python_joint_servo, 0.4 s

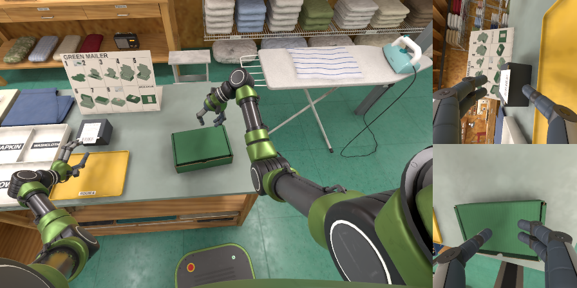R joints -1 30 78 55 -101 104, 638 -93 161, 0 24 -97, 2 -97 -24, 41, tips 0 -30 146, 12 29 146, -12 28 147. L joints 41 23 62 40 -75 -74, 653 465 94, 87 -45 -17, -19 2 -98, 57, tips 0 38 146, 12 -37 146, -12 -37 147. Torso joints 718. Base. Camera 101 -13 850, 52 -11 -85, -20 -98 0
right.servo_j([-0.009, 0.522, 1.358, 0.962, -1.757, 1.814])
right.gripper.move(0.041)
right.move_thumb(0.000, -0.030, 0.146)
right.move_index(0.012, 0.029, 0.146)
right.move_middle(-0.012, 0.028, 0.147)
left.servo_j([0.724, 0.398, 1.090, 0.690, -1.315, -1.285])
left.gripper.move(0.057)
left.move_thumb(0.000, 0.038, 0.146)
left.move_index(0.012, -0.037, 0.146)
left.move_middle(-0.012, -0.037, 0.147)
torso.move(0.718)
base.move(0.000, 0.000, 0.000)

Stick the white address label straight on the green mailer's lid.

right.servo_j([-0.012, 0.511, 1.370, 0.968, -1.747, 1.821])
right.gripper.move(0.018)
right.move_thumb(0.000, -0.014, 0.143)
right.move_index(0.012, 0.017, 0.145)
right.move_middle(-0.012, 0.016, 0.145)
left.servo_j([0.653, 0.562, 0.798, 0.673, -1.184, -1.306])
left.gripper.move(0.034)
left.move_thumb(0.000, 0.024, 0.145)
left.move_index(0.012, -0.026, 0.146)
left.move_middle(-0.012, -0.026, 0.146)
